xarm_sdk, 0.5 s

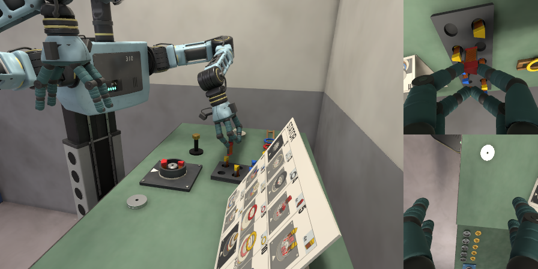R 341 -304 321, 0 0 -100, 88 47 0, 112, tips 19 -66 131, 19 66 131, -19 66 131, -19 -66 131. L 494 138 124, 41 4 -91, -10 99 0, 13, tips 18 14 130, 19 -15 131, -19 -6 127, -19 6 127. Base. Camera 868 -594 451, -53 77 -35, 82 57 0
right.set_servo_cartesian([341.3, -303.9, 320.8, -180.0, 0.0, 118.0])
right.set_gripper_position(850)
right.move_thumb(18.6, -65.9, 131.1)
right.move_index(18.6, 65.8, 131.2)
right.move_middle(-18.6, 65.8, 131.2)
right.move_ring(-18.6, -65.8, 131.2)
left.set_servo_cartesian([494.4, 138.3, 123.9, -180.0, 24.2, -174.2])
left.set_gripper_position(99)
left.move_thumb(18.1, 14.1, 130.4)
left.move_index(18.6, -15.2, 130.8)
left.move_middle(-18.6, -5.6, 127.0)
left.move_ring(-18.6, 5.6, 127.1)
base.move(0.0, 0.0, 0.0)

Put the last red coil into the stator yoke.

right.set_servo_cartesian([341.3, -304.2, 320.7, -180.0, 0.1, 118.1])
right.move_thumb(18.6, -65.8, 131.2)
right.move_index(18.6, 65.7, 131.2)
right.move_middle(-18.6, 65.7, 131.2)
right.move_ring(-18.6, -65.7, 131.2)
left.set_servo_cartesian([384.7, 34.8, 128.6, -180.1, 23.6, -212.7])
left.set_gripper_position(0)
left.move_thumb(18.1, -0.8, 124.1)
left.move_index(18.6, 8.7, 119.8)
left.move_middle(-18.6, 6.3, 121.0)
left.move_ring(-18.6, -6.4, 121.1)
base.move(0.1, 0.0, 0.0)
